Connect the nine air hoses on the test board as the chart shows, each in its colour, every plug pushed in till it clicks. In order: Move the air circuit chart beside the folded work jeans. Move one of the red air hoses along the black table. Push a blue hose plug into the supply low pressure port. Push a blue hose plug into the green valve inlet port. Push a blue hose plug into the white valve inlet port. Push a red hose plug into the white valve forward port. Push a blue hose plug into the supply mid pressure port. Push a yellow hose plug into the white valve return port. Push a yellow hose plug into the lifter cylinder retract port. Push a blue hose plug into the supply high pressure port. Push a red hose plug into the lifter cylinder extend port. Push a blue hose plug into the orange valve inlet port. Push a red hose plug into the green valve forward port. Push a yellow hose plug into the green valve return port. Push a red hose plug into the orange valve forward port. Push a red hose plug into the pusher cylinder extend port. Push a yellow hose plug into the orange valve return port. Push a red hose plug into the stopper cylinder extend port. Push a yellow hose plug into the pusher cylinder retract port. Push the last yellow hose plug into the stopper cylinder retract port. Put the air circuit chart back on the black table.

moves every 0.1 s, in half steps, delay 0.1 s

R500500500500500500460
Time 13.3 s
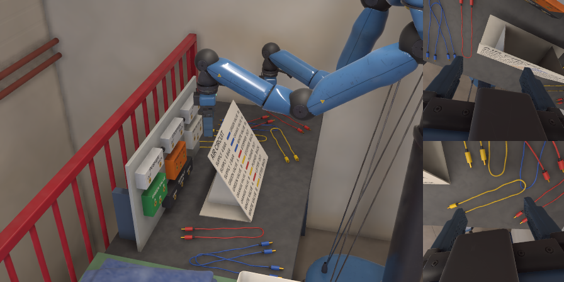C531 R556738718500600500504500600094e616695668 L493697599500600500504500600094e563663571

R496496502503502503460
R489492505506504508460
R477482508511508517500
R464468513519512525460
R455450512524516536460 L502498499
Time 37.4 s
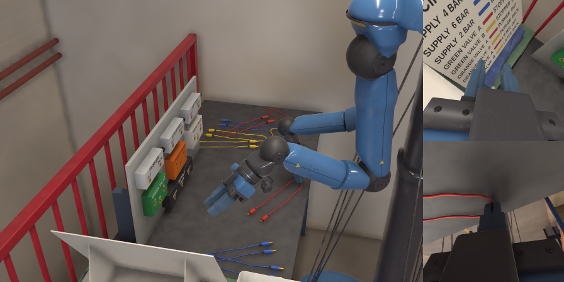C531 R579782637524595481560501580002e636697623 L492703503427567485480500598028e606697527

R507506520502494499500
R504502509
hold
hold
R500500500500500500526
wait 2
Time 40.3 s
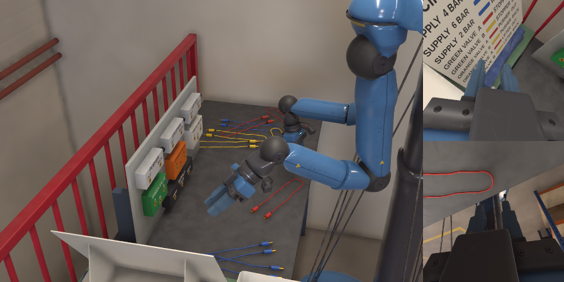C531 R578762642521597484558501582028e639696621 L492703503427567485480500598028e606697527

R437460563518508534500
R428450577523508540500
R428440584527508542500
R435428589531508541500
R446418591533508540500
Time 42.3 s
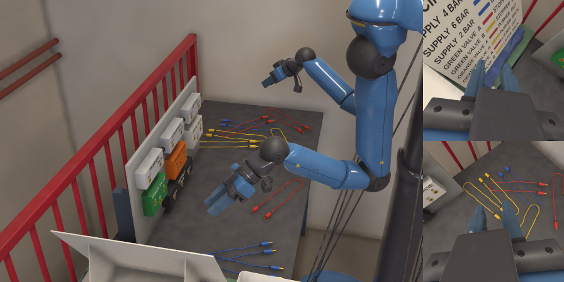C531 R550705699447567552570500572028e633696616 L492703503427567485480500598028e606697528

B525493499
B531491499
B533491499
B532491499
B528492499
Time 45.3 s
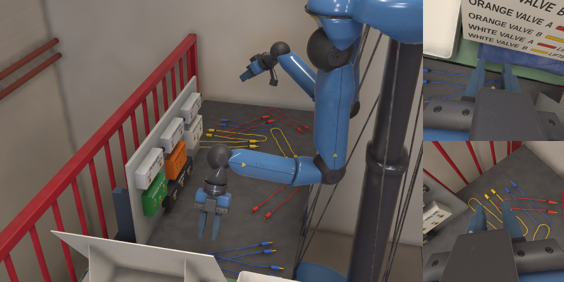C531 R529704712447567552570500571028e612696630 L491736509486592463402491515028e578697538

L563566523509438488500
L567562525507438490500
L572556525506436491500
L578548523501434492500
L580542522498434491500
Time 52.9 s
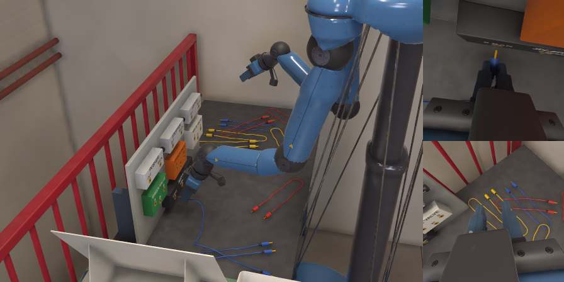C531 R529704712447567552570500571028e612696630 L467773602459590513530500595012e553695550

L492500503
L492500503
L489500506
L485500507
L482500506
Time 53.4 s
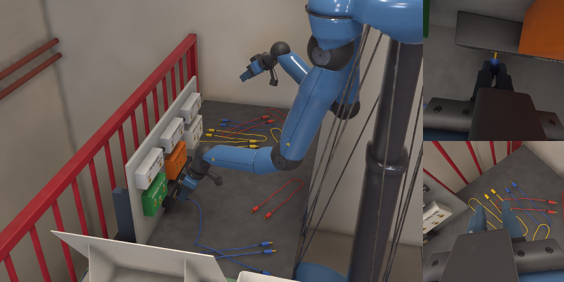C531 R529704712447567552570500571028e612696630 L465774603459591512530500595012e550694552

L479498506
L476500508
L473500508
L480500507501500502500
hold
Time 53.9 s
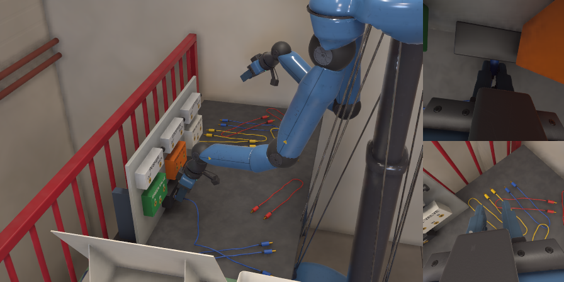C531 R530704712447567552570500571028e612696630 L463774604461591512530500595012e547693554

L486502505
L490502503
L496502501
L500500500
L500500500
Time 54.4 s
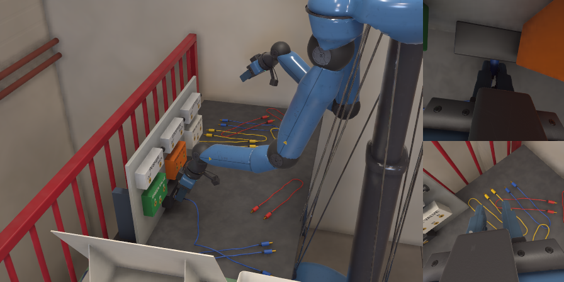C531 R529704712447567552570500571028e612696630 L463774604460591512530500595012e548694553

L500500500
hold
hold
hold
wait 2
L502502499
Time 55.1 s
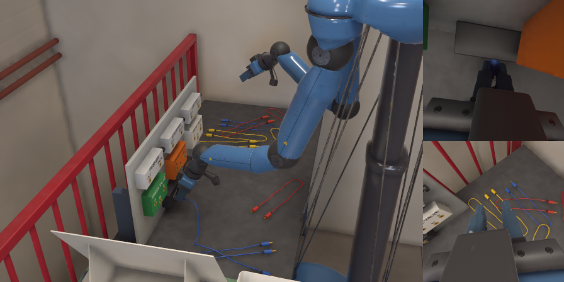C531 R529704712447567552570500571028e612696630 L463774604460591513530500595012e548694553

hold
hold
L502502499500500500516
hold
hold
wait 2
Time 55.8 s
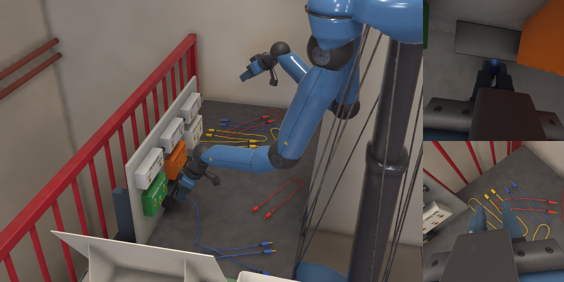C531 R529704712447567552570500571028e612696630 L463774604459590513530500595020e549694553

hold
L502492499
L506484498
L521472494
L540460490
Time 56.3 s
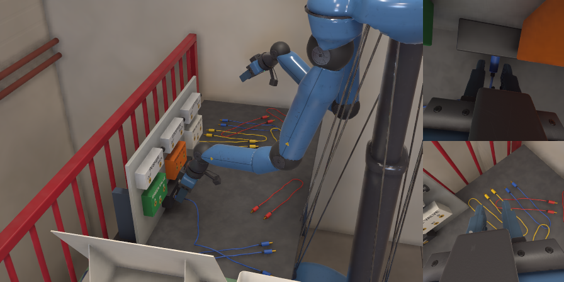C531 R529704712447567552570500571028e612696630 L464772603459590513530500595028e550694552

L548462481494510495500
L542472473481530489500
L536488462473546488500
L533504447471554489500
L534514439473556488500
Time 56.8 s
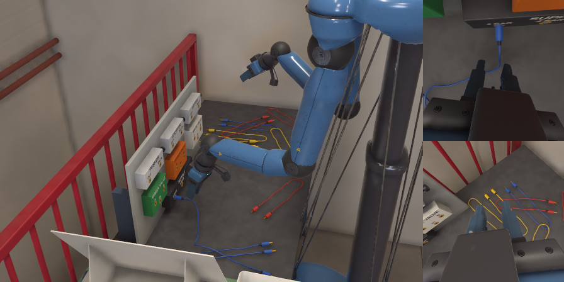C531 R529704712447567552570500571028e612696630 L476765596469595508554510584028e558697546

L538514438476558485500
L542512440478560484500
L543512444481560485500
L544510446485560484500
L542504450487562483500
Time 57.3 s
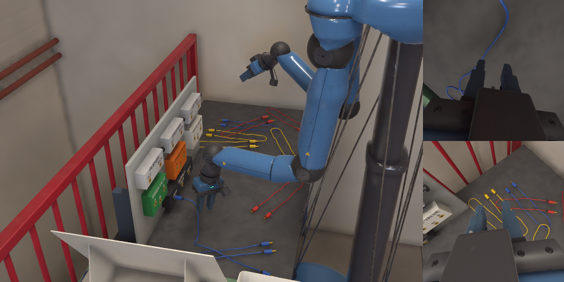C531 R529704712447567552570500571028e612696630 L487768579485599502591513539028e564698541

L546502452489562483500
L550502454494562482500
L554500456495562481500
L557498456498564481500
L556496457503564480500
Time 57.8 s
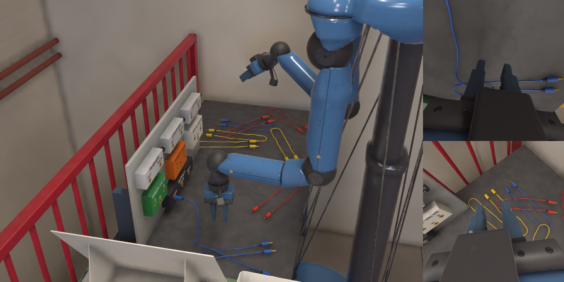C531 R529704712447567552570500571028e612696630 L501769567502600499598497480028e572698537

L555496460505562481500
L555494463508562481500
L556492465511562481500
L559492465513562480500
L561490468515562481500
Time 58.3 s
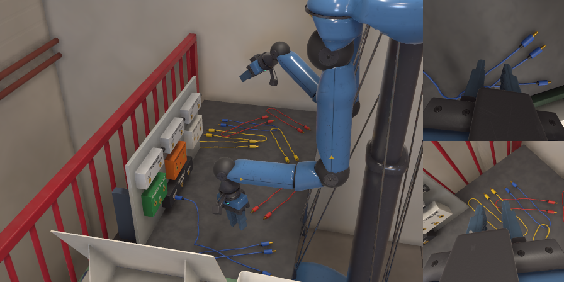C531 R529704712447567552570500571028e612696630 L517767556520598501568486428028e580697535

L562488473517560482500
L559488478517556482500
L554490479514548482500
L549492478509538483500
L537494479502526486500
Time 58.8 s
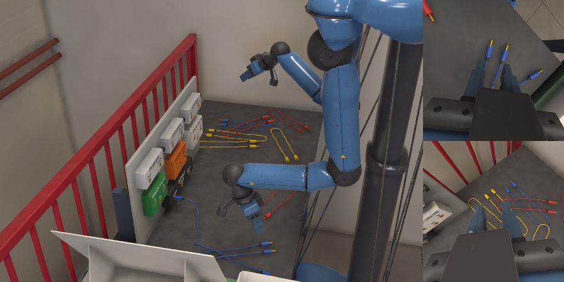C531 R529704712447567552570500571028e612696630 L533764549537593500522492403028e588696534

L525498483494514489500
L511500489494506492500
L504500495
hold
hold
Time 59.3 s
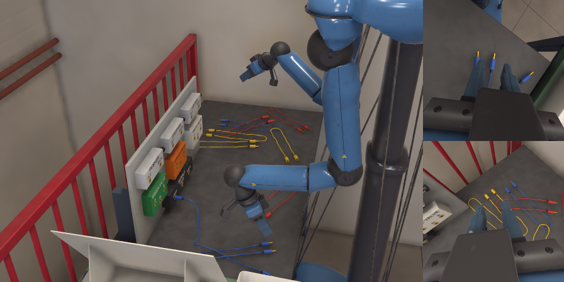C531 R529704712447567552570500571028e612696630 L537764546543590494511489401028e589696534

hold
L502506499498502501500
L500514497
L501524494499504498500
L500530493
L498526494500502500500
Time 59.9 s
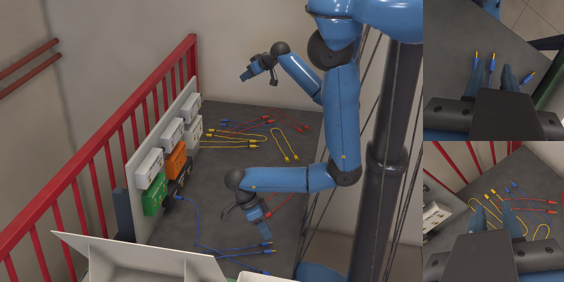C531 R529704712447567552570500571028e612696630 L538768545543590493509488401028e588696534

L499516496
L499508498498502501500
L500502500
hold
hold
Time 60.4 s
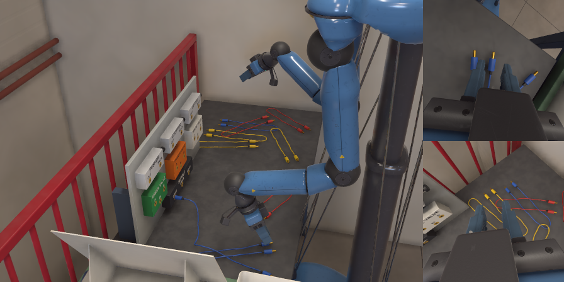C531 R529704712447567552570500571028e612696630 L538771545543590491508487401028e587696534

L500512500503498500500
L500528497
L502536496
L501538494
L501534494
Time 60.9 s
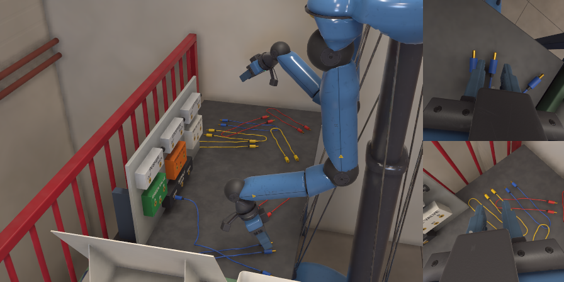C531 R529704712447567552570500571028e612696630 L538777544543590493509488401028e586696534

L502528496
L500518497
L499510498500500500472
L500504500
hold
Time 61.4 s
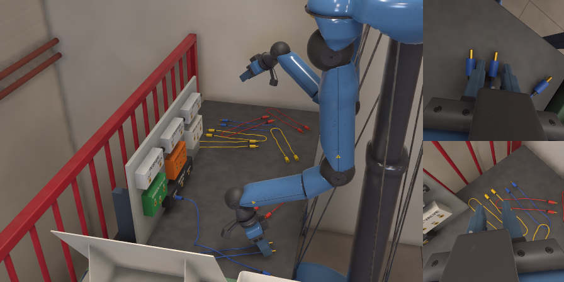C531 R529704712447567552570500571028e612696630 L538783543543590493509488401028e584697535

hold
hold
L500500500
hold
hold
L500498500
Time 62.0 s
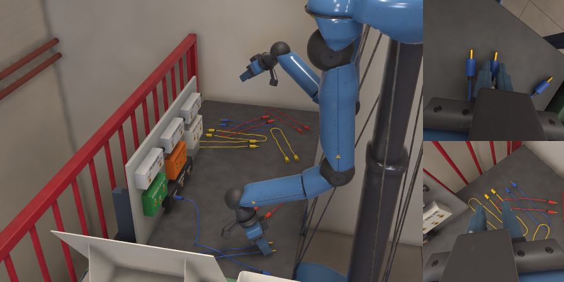C531 R529704712447567552570500571028e612696630 L538783543543590493509488401012e584697535

L500486503
L498472504500498500500
L494456505498494504500
L485446507495484506500
L469456511487466513500
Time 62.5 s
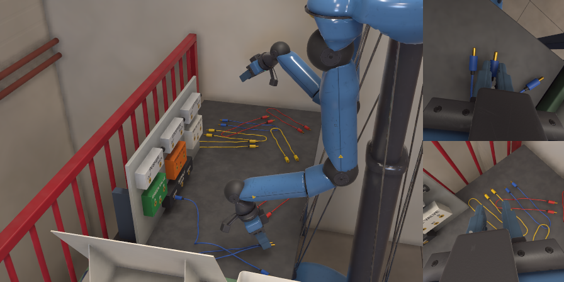C531 R529704712447567552570500571028e612696630 L537776544541591493513487402012e586696535

L449474516480448520500
L438482517481438525500
L434484515484436525500
L436484519487434525500
L439484522488434524500
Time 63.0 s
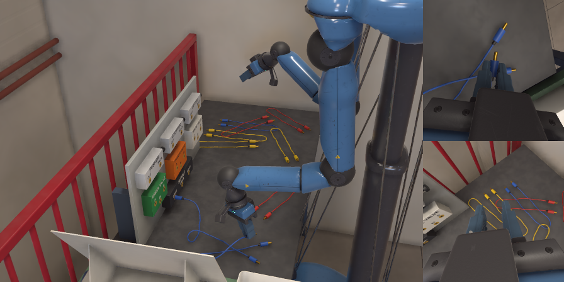C531 R529704712447567552570500571028e612696630 L522769548526597496563480425012e584697535

L443484521491432524500
L443484521494432525500
L443482521498432524500
L440478521501432522500
L442474519503432520500
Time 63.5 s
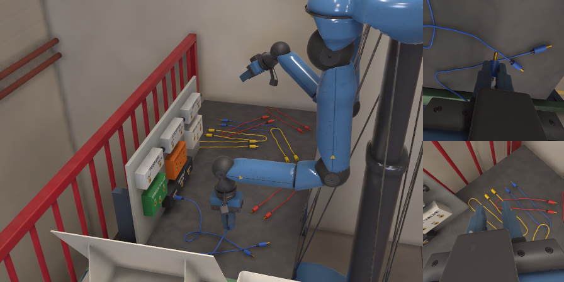C531 R529704712447567552570500571028e612696630 L505764554504600500598496480012e580697535

L442472519506432521500
L441474522510432520500
L443474524515432519500
L443472524516432518500
L441472522519432518500
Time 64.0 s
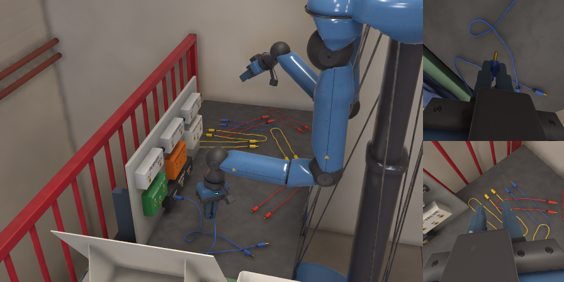C531 R529704712447567552570500571028e612696630 L489757560484599505589512544012e576698536

L444472523522434516500
L444470523524436515500
L449470522524440515500
L453476521524448512500
L455486520522458509500
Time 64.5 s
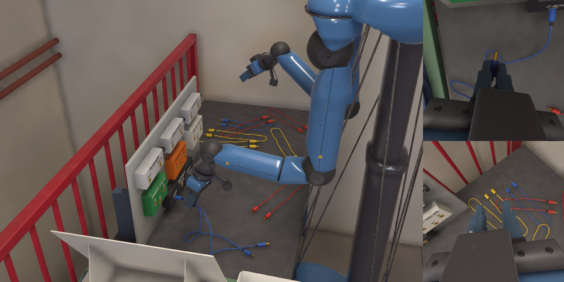C531 R529704712447567552570500571028e612696630 L474749566466593510546508589012e571698537

L455498520516468508500
L458510517509482506500
L463518511
L472514506
L482508506
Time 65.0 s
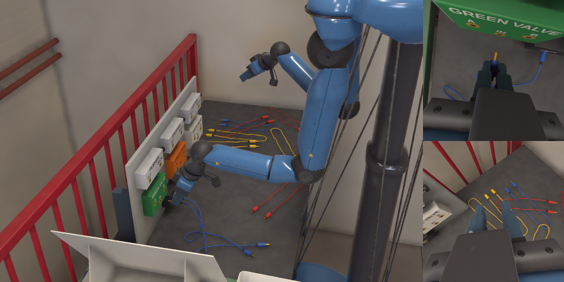C531 R529704712447567552570500571028e612696630 L462751570459590512527500596012e564698540

L492502503
hold
hold
hold
L492500503
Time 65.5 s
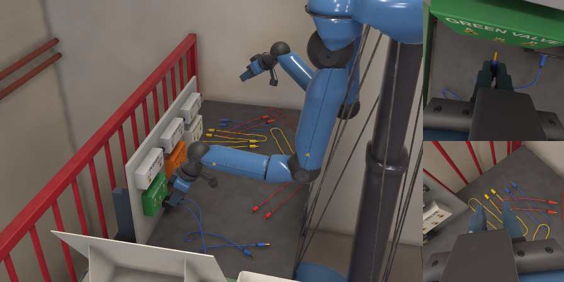C531 R529704712447567552570500571028e612696630 L461751571459590512527500596012e561697540

L485502507
L485502507
L489500506
L492498503
L494498502
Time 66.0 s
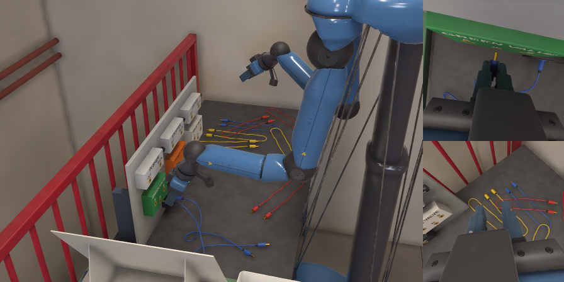C531 R529704712447567552570500571028e612696630 L458752572459590512527500596012e558697541

L491500502
L487502503
L482500503
L478498507
L475500507
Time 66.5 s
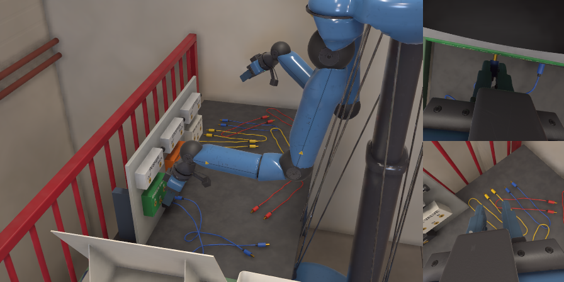C531 R529704712447567552570500571028e612696630 L455752572459591512527500596012e555696542

L478500507
L479500506
hold
L491500502
L496500501
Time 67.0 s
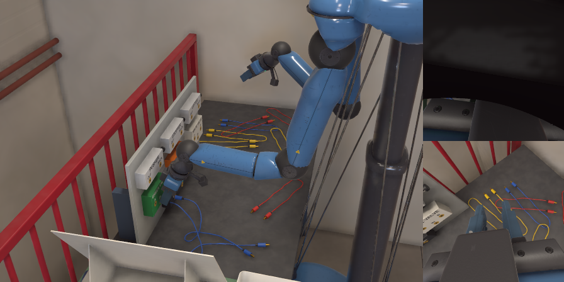C531 R529704712447567552570500571028e612696630 L453752573460591511527500596012e552696543

L503500500
L509500498
hold
hold
hold
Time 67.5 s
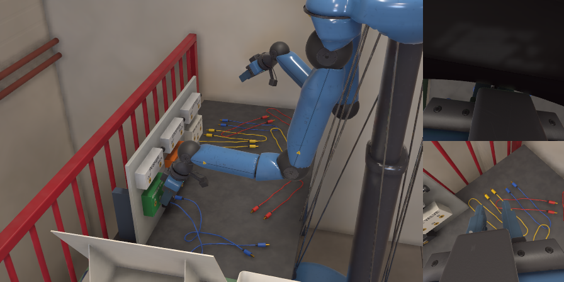C531 R528704712447567552570500571028e612696630 L453752573458590512527500596012e554696542

L507500500500500497516
hold
hold
L509500498
hold
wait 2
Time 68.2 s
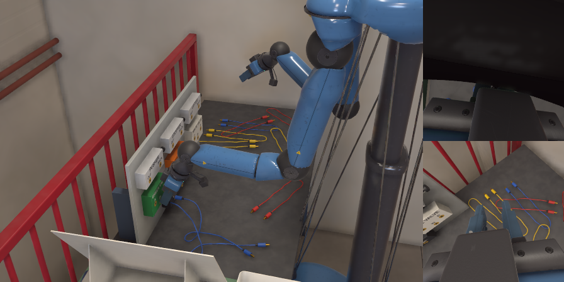C531 R528704712447567552570500571028e612696630 L453752573459590512527499596012e554696542

hold
hold
hold
L502494499
L509482498
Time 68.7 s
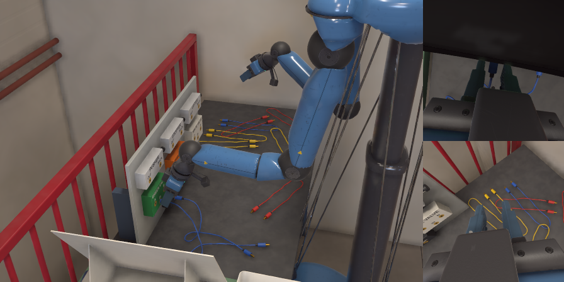C531 R529704712447567552570500571028e612696630 L455752573459591512527499596028e555696542

L524470492
L541458481497498500500
L546454468494482495500
L535460453489460486500
L532478453491444479500
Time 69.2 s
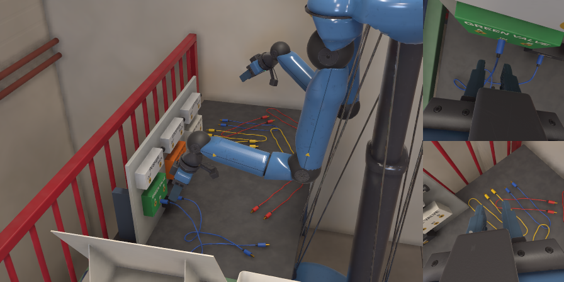C531 R529704712447567552570500571028e612696630 L463742567461592505518502598028e561697540

L540502464498434481500
L552522473503432485500
L561530478506432488500
L567532479506430491500
L567532476504430492500
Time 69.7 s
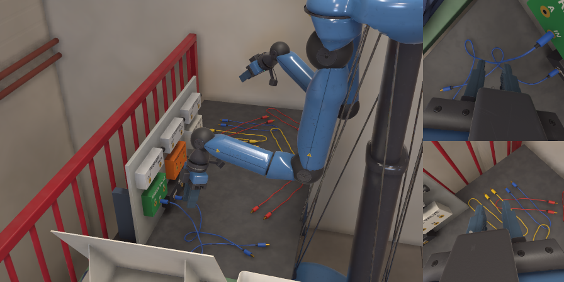C531 R528704712447567552570500571028e612696630 L476745559479597488457502590028e563698540

L566532477502432493500
L564528479501432494500
L564526479499432496500
L566524477496432498500
L569524475494432499500
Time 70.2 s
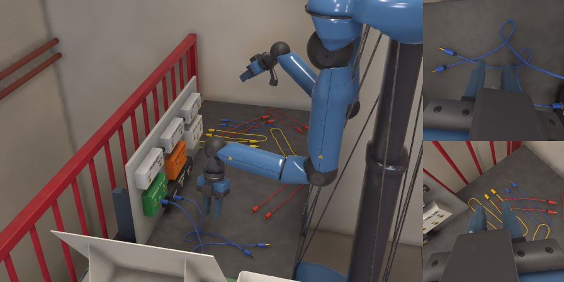C531 R529704712447567552570500571028e612696630 L495753553494598480411504545028e572698537

L571522474494432499500
L571520474493432500500
L567518476488432501500
L563516477486432501500
L559514478484432502500
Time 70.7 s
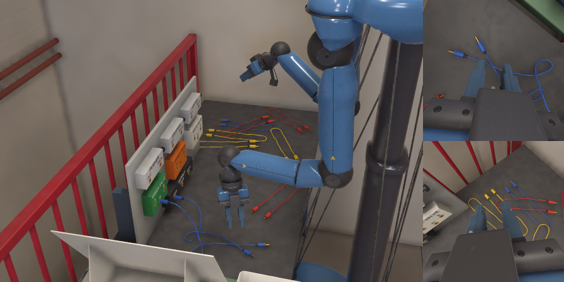C531 R529704712447567552570500571028e612696630 L514759546509596473402504482028e582697533

L548516481483432501500
L531520489485436497500
L513526497488448494500
L495538504492462493500
L491540504496478495500
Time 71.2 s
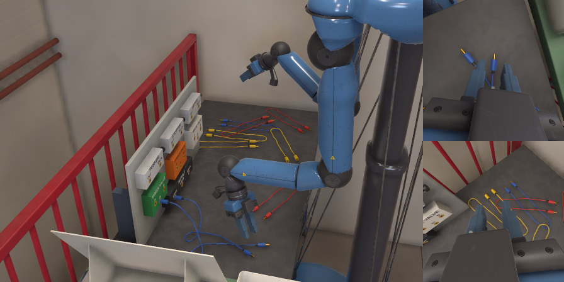C531 R529704712447567552570500571028e612696630 L523765543528591470427500431028e581697533

L495534504499492498500
L500522503
L501510502
L500502500
hold
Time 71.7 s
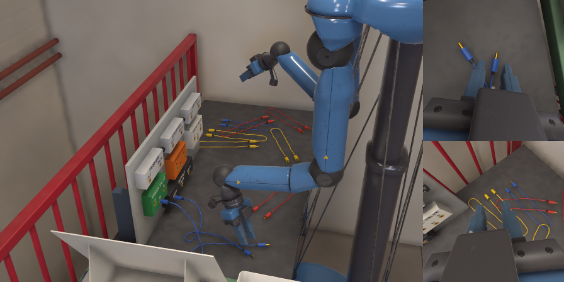C531 R529704712447567552570500571028e612696630 L522772544531590471432500427028e576698535

hold
hold
hold
hold
L498498501
hold
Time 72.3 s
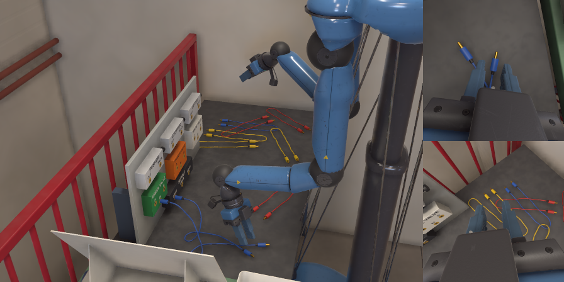C531 R529704712447567552570500571028e612696630 L522772544531591471432500427028e576698535

L500500500
hold
L499502498
L499512496
L500524493500502500500
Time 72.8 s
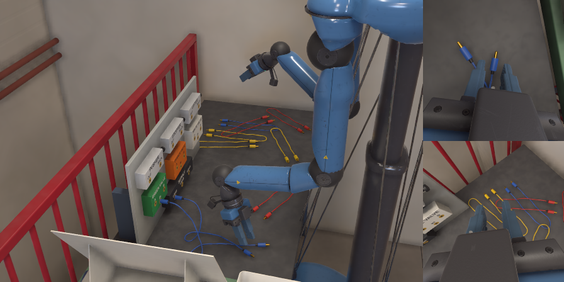C531 R529704712447567552570500571028e612696630 L521772544531591471432500427028e576698536

L500534493
L498536494500502500500
L500532497
L500526500
L501518502
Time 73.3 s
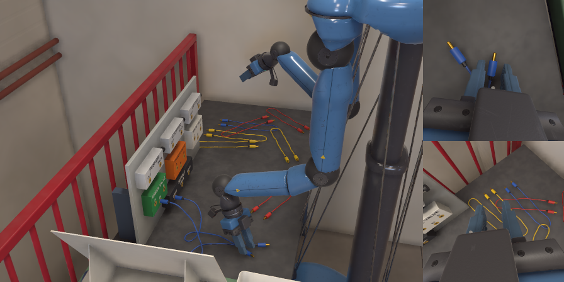C531 R529704712447567552570500571028e612696630 L521781542531590471431501428028e574698536

L501512502500500500472
L500506500
hold
hold
hold
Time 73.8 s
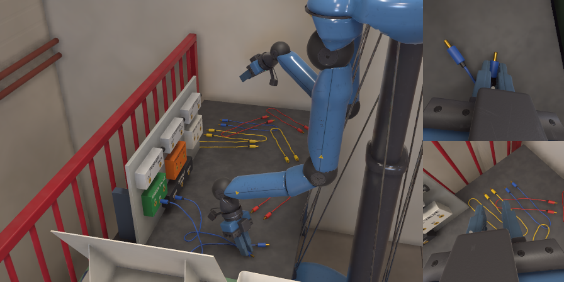C531 R529704712447567552570500571028e612696630 L521784542531590471431500428013e572698537

hold
L501498502
L501488502
L500472500
L503448500500502500500
L505430506503506500500
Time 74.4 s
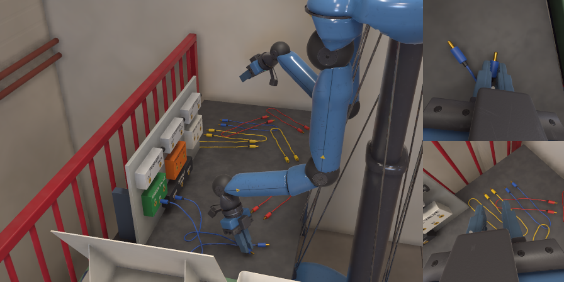C531 R529704712447567552570500571028e612696630 L521779542531590471431500428012e574698536

L509436531509524498500
L505456556514544499500
L479482571517558499500
L452500579518564501500
L440506586520566503500
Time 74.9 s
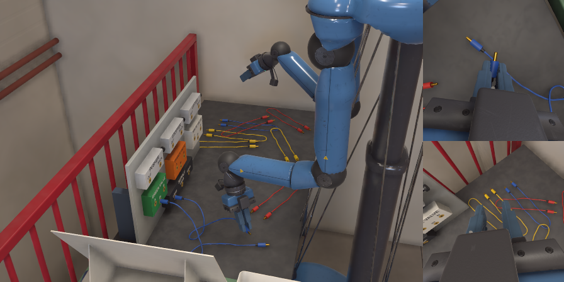C531 R529704712447567552570500571028e612696630 L519768555520594472410506458012e577697534

L438506590518568504500
L443502594515568503500
L448498597514566505500
L454494601513564507500
L459492604513564507500
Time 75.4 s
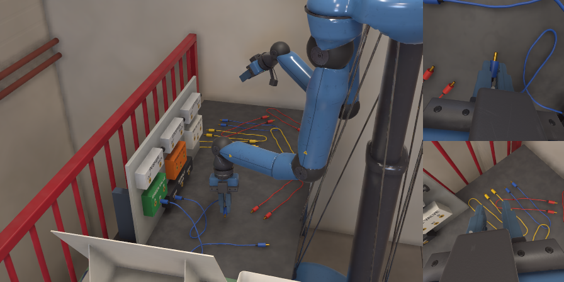C531 R529704712447567552570500571028e612696630 L503768580500598479402505520012e565698542

L463492606510566507500
L465490610509564508500
L473484613509564508500
L482480615507564510500
L490476616507562510500
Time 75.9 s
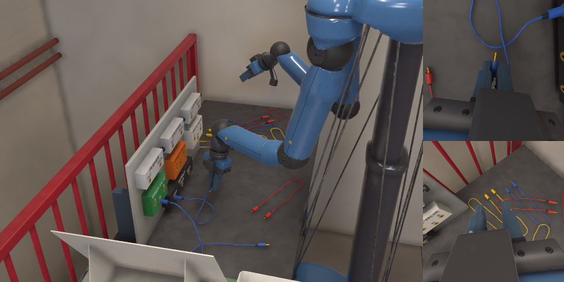C531 R529704712447567552570500571028e612696630 L494765611484598492432495574012e556695554

L496472616507560510500
L502470614507560512500
L509470611507560515500
L518466609507558515500
L521462607507556515500
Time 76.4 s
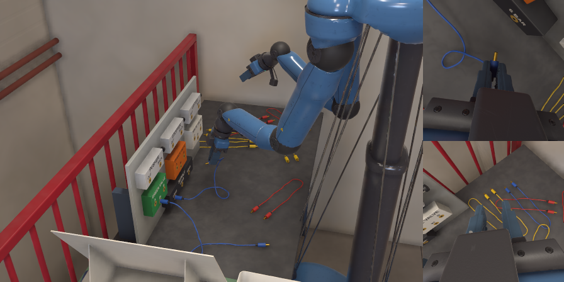C531 R529704712447567552570500571028e612696630 L494758642472596510485486598012e552691567

L519456601511550517500
L515458592515540516500
L496476574515526513500
L476498554513514507500
L466512534508506504500
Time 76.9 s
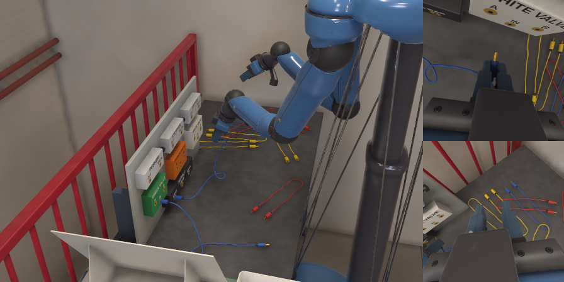C531 R529704712447567552570500571028e612696630 L496749667466589531524477594012e551687577

L466518518
L474516509
L485508507
L492502503
hold
